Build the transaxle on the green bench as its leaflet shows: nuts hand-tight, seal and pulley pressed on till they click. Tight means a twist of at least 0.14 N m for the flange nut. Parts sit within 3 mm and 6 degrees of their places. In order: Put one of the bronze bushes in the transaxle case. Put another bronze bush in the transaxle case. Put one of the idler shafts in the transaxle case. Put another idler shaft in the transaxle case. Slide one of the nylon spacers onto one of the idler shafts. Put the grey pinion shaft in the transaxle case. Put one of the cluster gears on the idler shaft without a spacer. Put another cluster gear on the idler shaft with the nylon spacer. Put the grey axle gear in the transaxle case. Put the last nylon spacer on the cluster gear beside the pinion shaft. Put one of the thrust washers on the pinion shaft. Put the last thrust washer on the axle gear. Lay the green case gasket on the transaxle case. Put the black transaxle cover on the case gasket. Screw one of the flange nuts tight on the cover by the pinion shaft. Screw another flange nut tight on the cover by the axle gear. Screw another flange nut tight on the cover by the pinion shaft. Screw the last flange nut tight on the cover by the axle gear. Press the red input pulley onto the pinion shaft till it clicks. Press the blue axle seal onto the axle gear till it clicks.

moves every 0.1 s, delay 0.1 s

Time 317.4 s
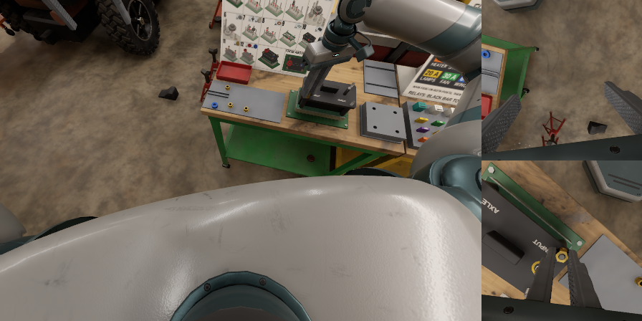C569 R560612357500600500405500470018e637557323 L409567374500600500401500483128e366519303 E490569

hold
R500495499
R500488499
R500479499
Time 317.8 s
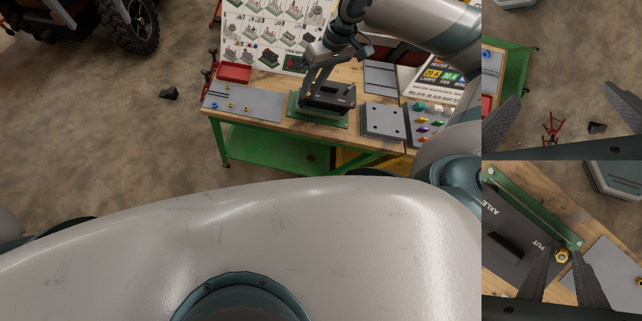C569 R560612357500600500404500471032e637556323 L409567373500600500401500483128e366519303 E490569

R500473500
R500472500
R500480499
R500488499
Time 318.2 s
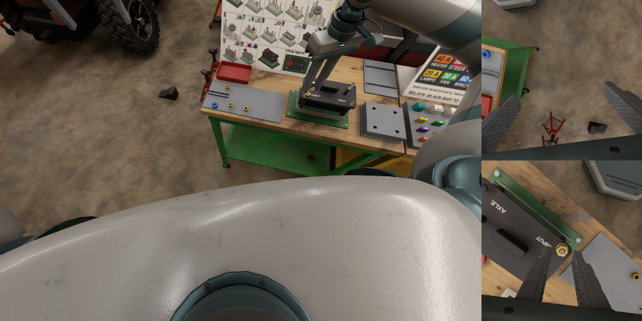C569 R560605357500600500404500471032e637554324 L409567373500600500401500483128e366519303 E490569

hold
hold
hold
R494499499500493500500
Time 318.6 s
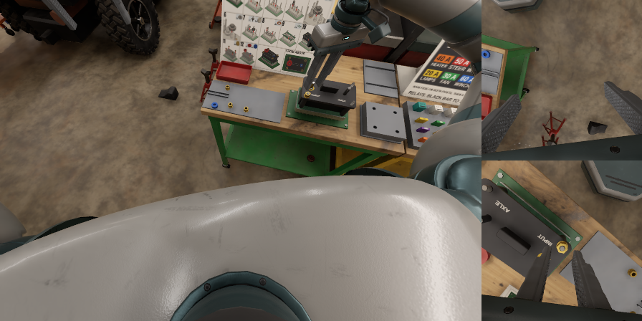C569 R560602357500600500404500471032e637553324 L409567373500600500401500483128e366519303 E490569

R488499499500486500500
R484500500500480500500e487499513
R482500500500477500500
R481500499500477500500
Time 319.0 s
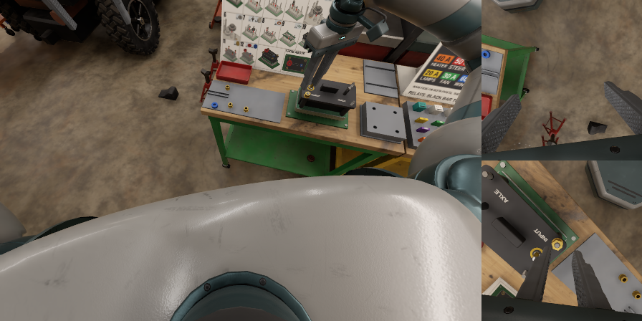C569 R557602357500600500410500457032e635553326 L409567373500600500401500483128e366519303 E490569

R481499498500477500500
R482498498500477500500
R482498499500477500500
R483498499500477500500
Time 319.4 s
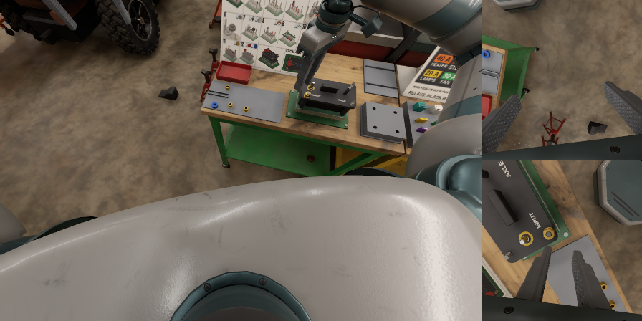C569 R551602357500600500424500435032e630553330 L409567373500600500401500483128e366519303 E490569

R483498499500477500500
R483498499501477500500
R482498499501477500500e485494512
R482498500500477500500e485488512
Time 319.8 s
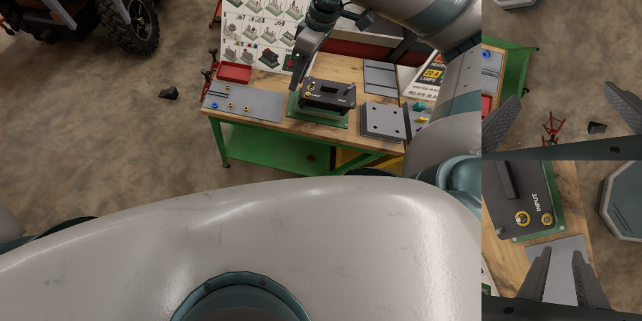C569 R546602357500600500444500417032e626553334 L409567373500600500401500483128e366519303 E490569

R482498500500477500500
R482498500500477500500
R482499499500477500500
R481501500500477500500
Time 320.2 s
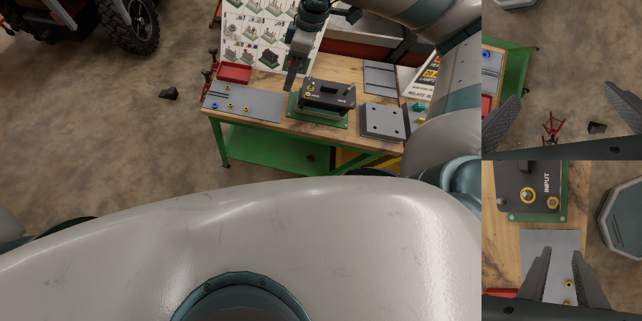C569 R540602357500600500467500406032e621551338 L409567373500600500401500483128e366519303 E490569

R481505501500477500500
R480507501500476501500
R480509501500476501500
R480509500500476501500
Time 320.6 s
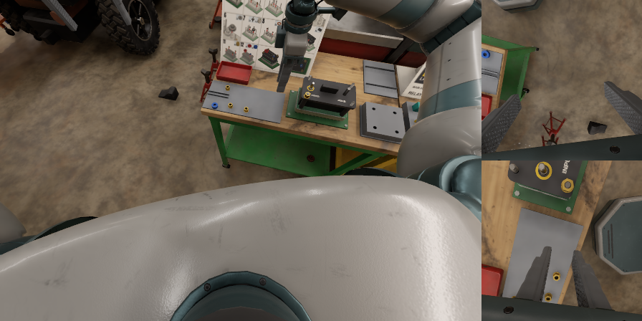C569 R533604358500600499493499400032e616552342 L409567373500600500401500483128e366519302 E490569

R480510500501476500500
R480510500501476500500
R481510501501476500500e482504509
R481510500500476500500
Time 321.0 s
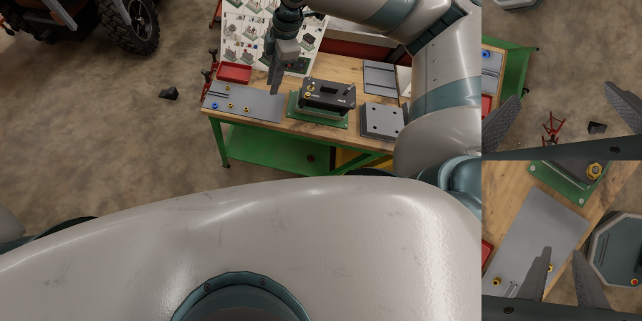C569 R527607358500600500520500402032e610554345 L409567373500600500401500483128e366519302 E490569

R481510500500476500500
R480509500500476500500
R480509501500477501500
R480509501500477501500
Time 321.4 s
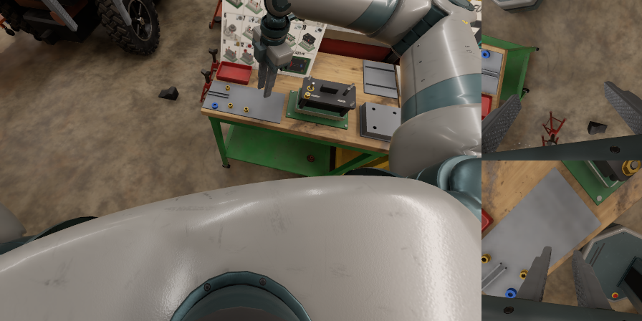C569 R520611359500600500546499411032e604556348 L409568373500600500401500483128e366519302 E490569

R480510501500477501500
R480510501501476500500
R480510501501476500500
R480509501501476500500
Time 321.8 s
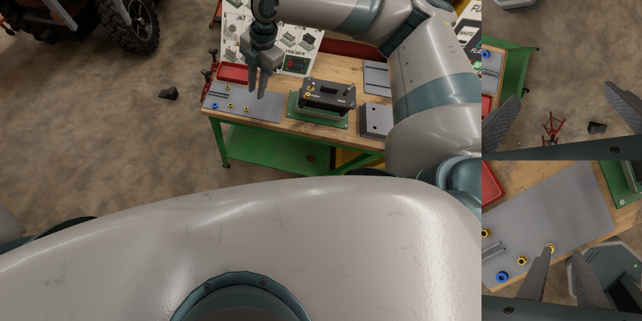C569 R514614359500600500568500427032e598558350 L409568373500600500401500483128e366519302 E490569

R482510501500476500500
R486513500500477500500
R491517499500479500500
R495520498500480501500
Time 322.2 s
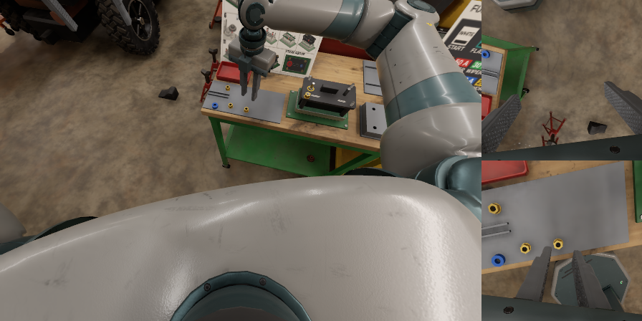C569 R508618360501600499585499447032e592560352 L409568373500600500401500483128e366519302 E490569

R498521498500480501500
R499522498500480501500
R500521498501481500500
R499515498501487500500
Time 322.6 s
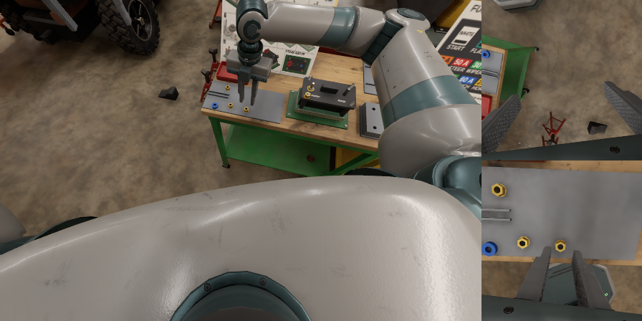C569 R507625360500600499595500468032e591563352 L409568373500600500401500483128e366519302 E490569

hold
hold
R501500499500499500500
hold
hold
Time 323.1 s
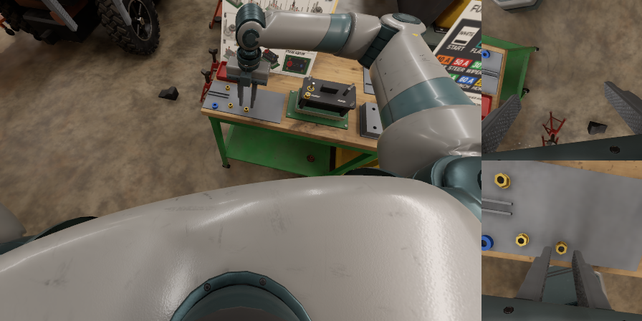C569 R507628359500600500597500476032e591565351 L409568373500600500401500483128e366519302 E490569

hold
R500505500
R499512501500501500500
R499518501
R499519501500501501496
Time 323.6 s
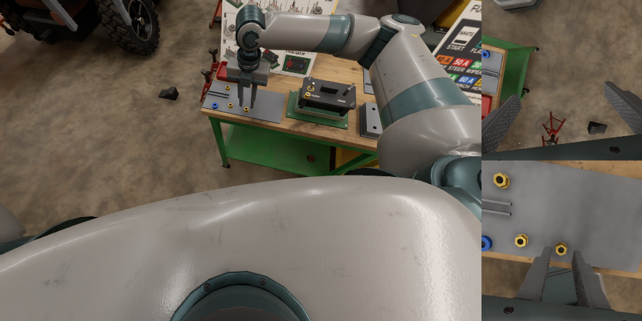C569 R507630360500600500597499476032e591566351 L409568373500600500401500483128e366519302 E490569

R500515501
R500511500
R501507499
R501505499
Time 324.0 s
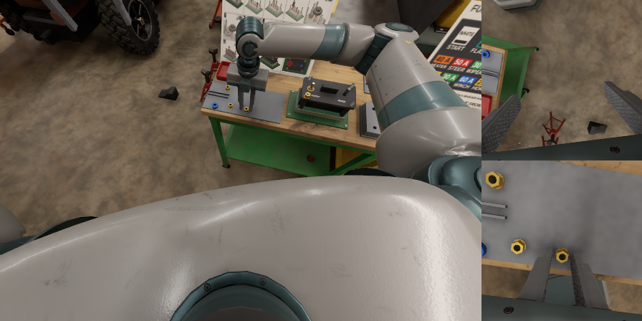C569 R507635360500600499597500476028e591569350 L409568373500600500401500483128e366519302 E490569

R501503499
hold
hold
hold
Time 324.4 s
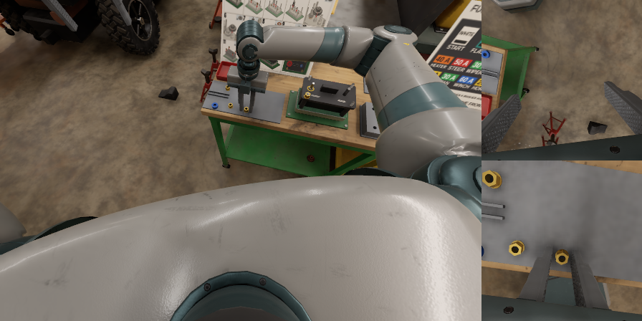C569 R507637360500600500597500476028e591570350 L409568373500600500401500483128e366519302 E490569

R500499499500500500494
hold
hold
hold
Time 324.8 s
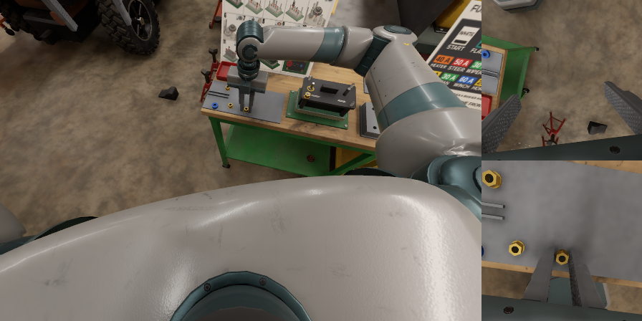C569 R507637360500600499597500476022e591570350 L409568373500600500401500483128e366519302 E490569

R501500499
hold
R501500499500500500478
R501499499
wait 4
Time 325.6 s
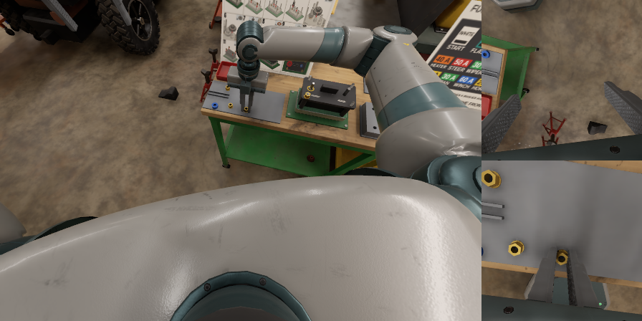C569 R507637360500600499597500476016e591570350 L409568373500600500401500483128e366519302 E490569

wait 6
R501492499
R502483499
R508469501e506480503
R515459503
R521452505
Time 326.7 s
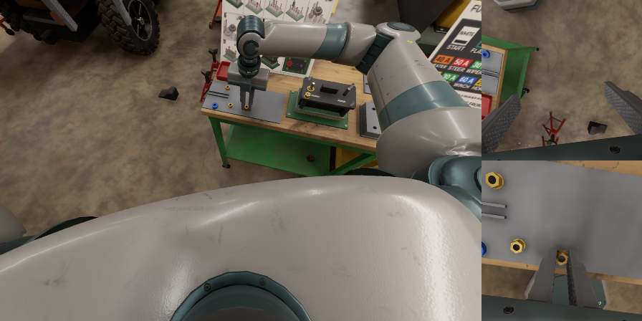C569 R507633360500600500597500476016e592568350 L409568373500600500401500483128e366519302 E490569

R523450505
R524450505
R525452504
R533461505
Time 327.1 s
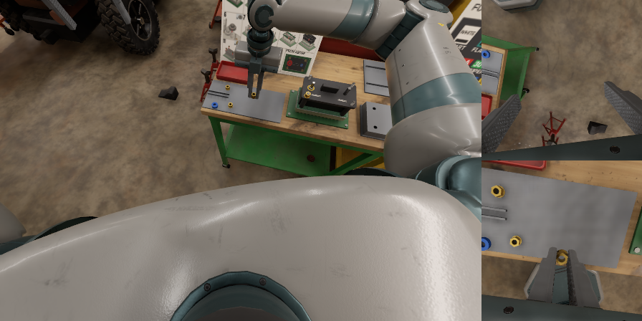C569 R515615362499600500597501476016e600555350 L409567373500600500401500483128e366518302 E490569

R542471506
R551479506
R555482506
R556482506
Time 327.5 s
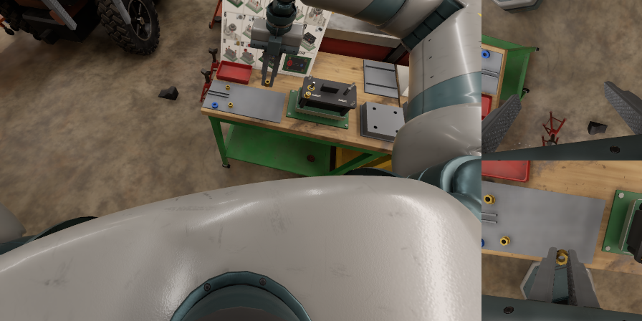C569 R526606364499600500597500476016e609552346 L409567373500600500401500483128e366518302 E490569

R556483506500499499500e543489473
R559487505500495499500
R563493503500489499500
R566498502500484500500
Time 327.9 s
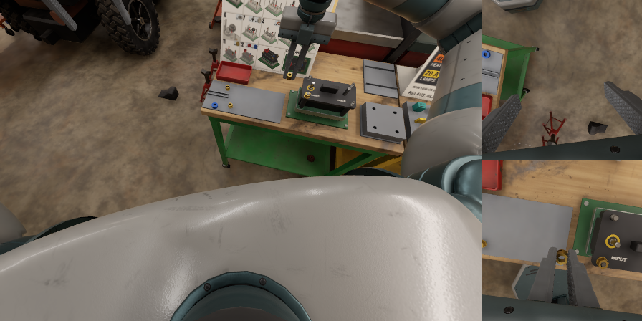C569 R544601366500600500597500477016e623549337 L409567373500600500401500483128e366519302 E490569

R567499502500482500500
R566500502500482500500
R565500501501482499500
R565501501501482499500
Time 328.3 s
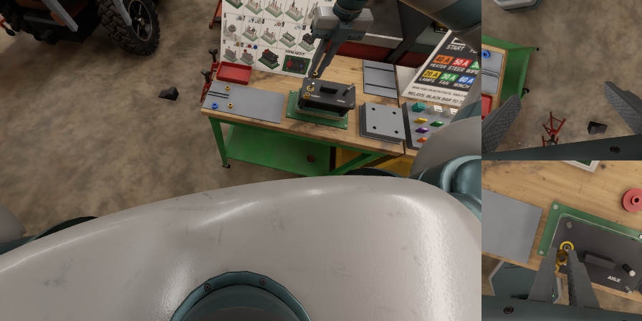C569 R566601367499600499600501495016e637549324 L409568373500600500401500483128e365519302 E490569

R566501501501481499500
R567500501500481499500
R565500501500481500500
R554505500500480500500
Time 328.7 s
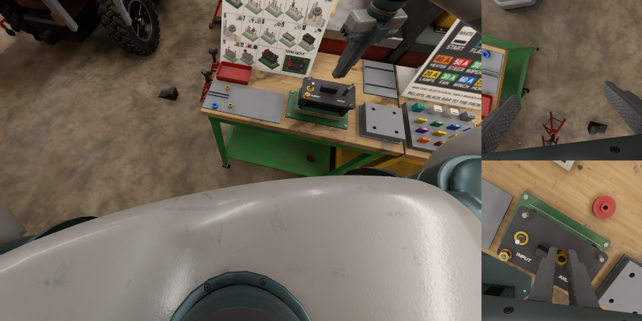C569 R587602368500600500599500516016e648549310 L409568373500600500401500483128e366519303 E490569

R540512498500479500500
R523514497500484499500
R511512498
R504508499
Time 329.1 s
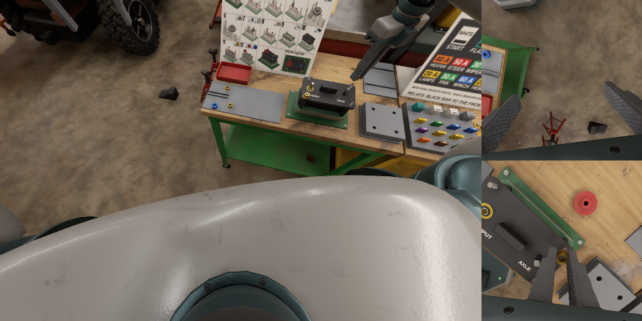C569 R602605368499600499593501538016e653549301 L409568374500600500401500483128e365519303 E490569

R501506499
R500504498
hold
hold
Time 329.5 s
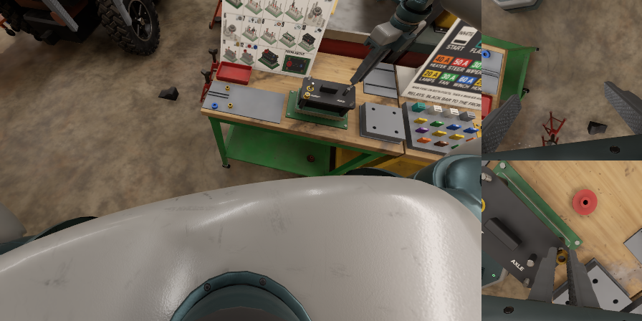C569 R604608368500600499592500540016e654549300 L409568374500600500401500483128e366519303 E490569

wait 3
R499498499
hold
hold
R498499499
R498500499
R498501499
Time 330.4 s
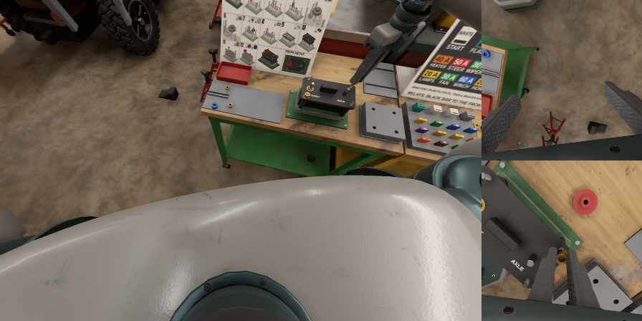C569 R603608368500600499592500540016e654549300 L409568374500600500401500483128e365519303 E490569

R498502499
R498502500
hold
R499500500
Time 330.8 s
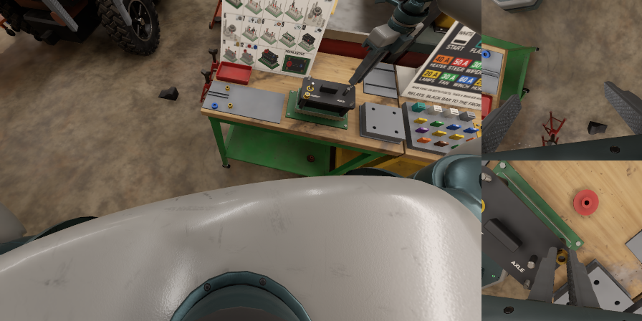C569 R603609368500600499592500540016e654550300 L409568374500600500401500483128e365519303 E490569

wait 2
R500500499
hold
R500501499
R499501498
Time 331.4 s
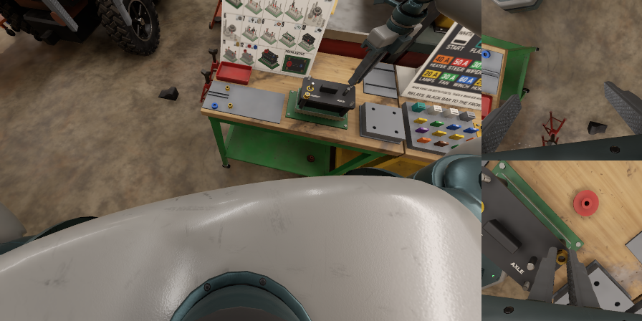C569 R603610368500600499592500540016e654550300 L409568374500600500401500483128e365519303 E490569

R499502498
R499502498
R500502499
R500502499
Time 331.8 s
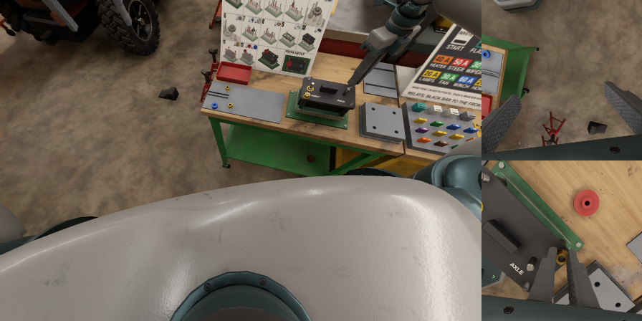C569 R603610368500600499592500540016e654550300 L409568374500600500401500483128e365519303 E490569

hold
hold
hold
hold
R499499499
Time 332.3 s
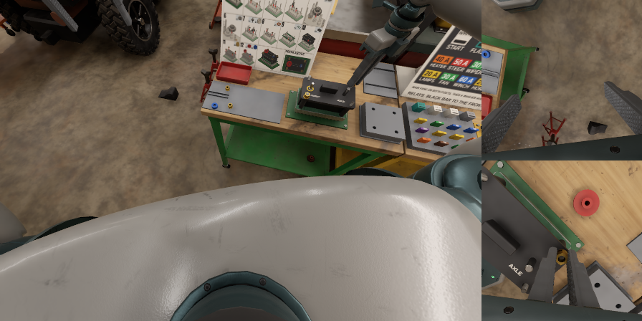C569 R603611368500600499592500540016e654550300 L409568374500600500401500483128e365519303 E490569

R499500499
R499501499
R499501499
R499501499
R499501499
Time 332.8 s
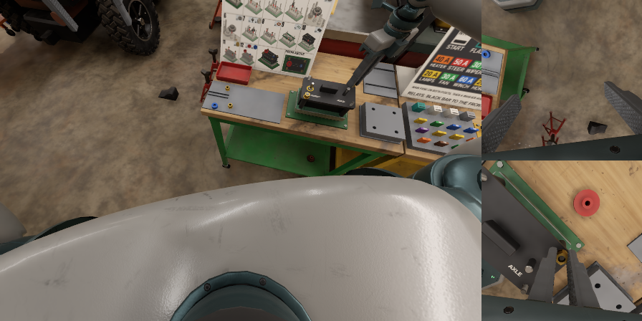C569 R603612368500600499592500540016e654550300 L409568374500600500401500483128e365519303 E490569

hold
hold
hold
hold
R499499499
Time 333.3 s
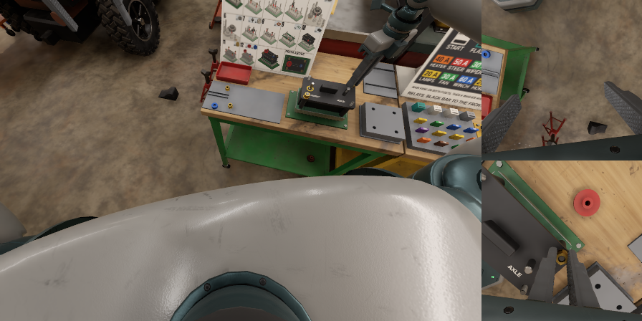C569 R603612368500600499592500540016e654550300 L409568374500600500401500483128e365519303 E490569

hold
R499500499
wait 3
R499499499501508500500
R499499499501516500500
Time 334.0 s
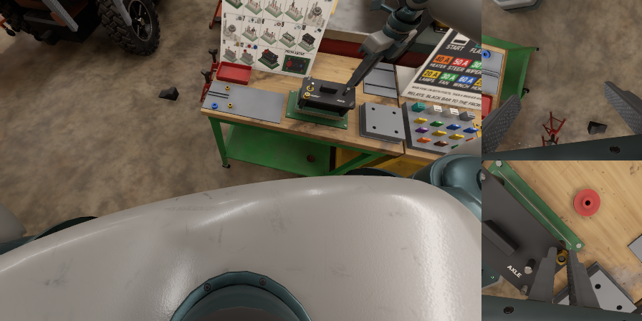C569 R603613368500600499592500539016e654551300 L409568374500600500401500483128e365519303 E490569

R499499499501523500500
R499499499500525500500
R498500499500525500500e499498503
R498500499500525500500
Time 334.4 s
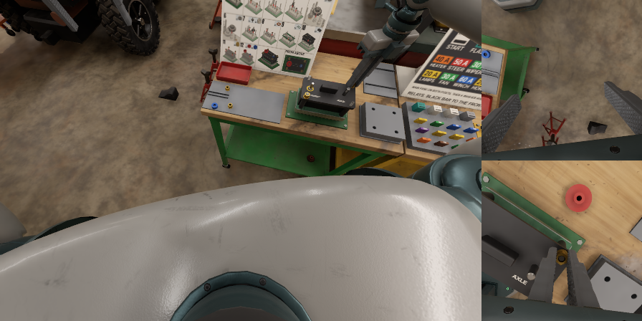C569 R603613368500600499599500517016e654551300 L409568374500600500401500483128e365519303 E490569

R498500499501526500500
R498500499501526500500
R499500499500526500500
R499500498500525500500
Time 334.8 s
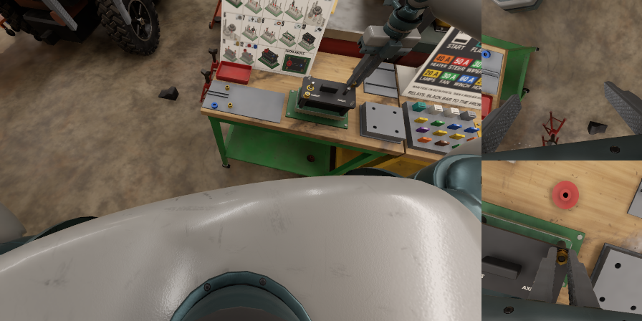C569 R603612368500600500599500488016e654549300 L409567374500600500401500483128e365519303 E490569

R499500498500525500500
R499500498500526500500
R499500498500526500500
R499500499500526500500
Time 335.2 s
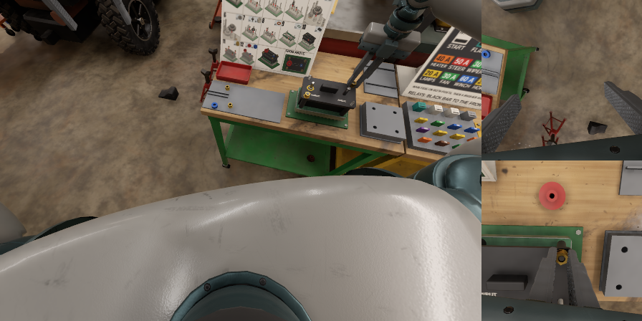C569 R603612368500600500592500460016e654550300 L409567374500600500401500483128e366519303 E490569

R499500499500525500500
R499500498500526500500
R499500499500526500500
R499500499500526500500
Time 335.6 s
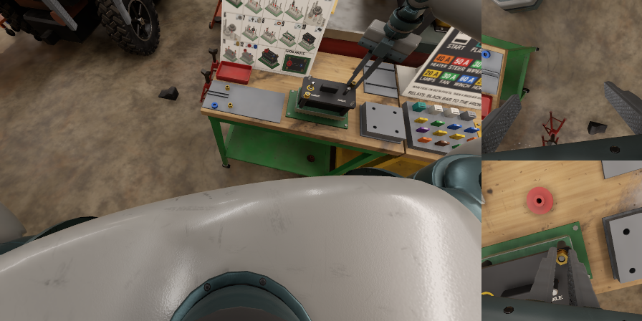C569 R603612368500600500576500435016e654550300 L409567374500600500401500483128e366519303 E490569

R498500499500525500500
R498500498500525500500
R498500498500525500500
R499500498500526500500e499498502
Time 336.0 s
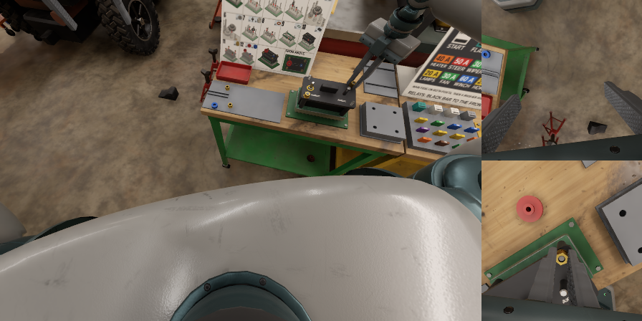C569 R603612368500600500555500416016e654550300 L409567374500600500401500483128e366519303 E490569

R499500498500526500500
R498500498500526500500
R498500499500526500500
R498500499500526500500
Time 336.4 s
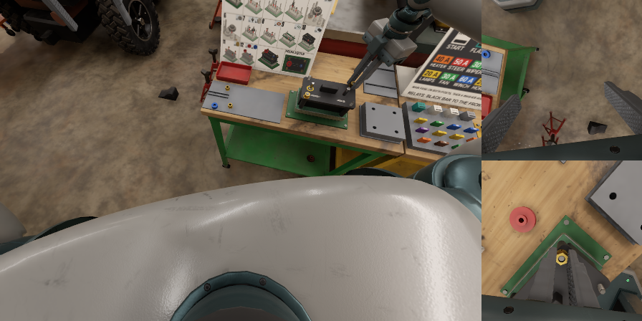C569 R603613368500600500528500404016e654550300 L409568374500600500401500483128e365519303 E490569

R498500499500525500500
R498500499500525500500
R499499499500525500500
R499499499500526500500
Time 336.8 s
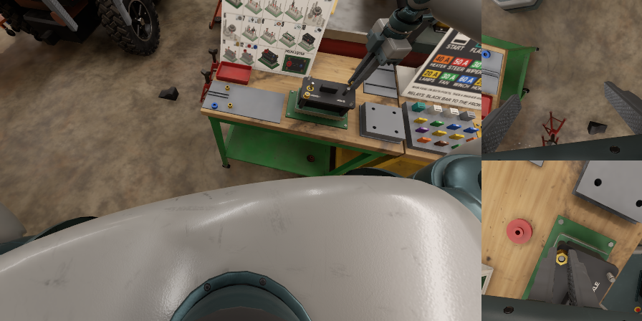C569 R603613368500600500500500400016e654550300 L409567374500600500401500483128e365519303 E490569

R498499499500526500500
R498499499500526500500
R498499499500525500500
R499499499500525500500
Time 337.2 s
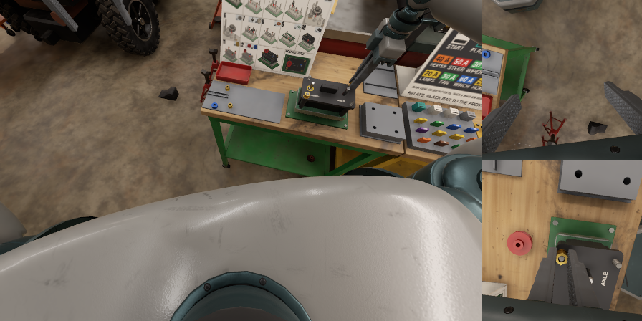C569 R603613368500600500471500404016e654550300 L409567374500600500401500483128e365519303 E490569

R498499499500525500500
R498499499500526500500
R498499499500526500500
R499499499500526500500e499498503
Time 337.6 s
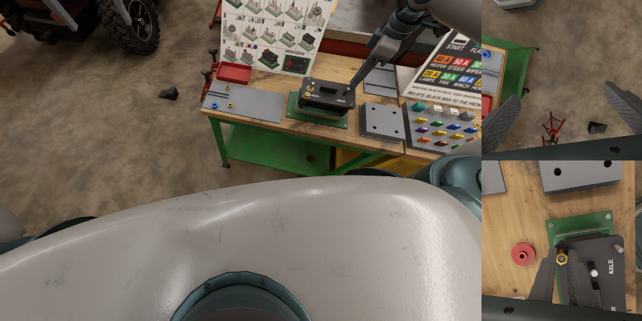C569 R603613368500600500442500419016e654551300 L409567374500600500401500483128e365519303 E490569

R499499499500525500500
R499499499500525500500
R498499499500526500500
R498499499500526500500
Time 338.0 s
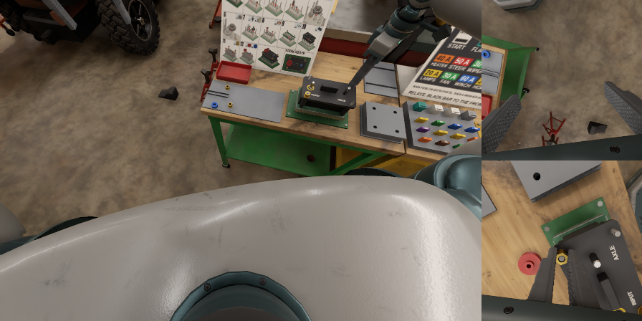C569 R603612368500600500423500436016e654549299 L409567374500600500401500483128e366519303 E490569

R498499499500526500500
R498499499500525500500
R498499499500525500500
R498499499500525500500
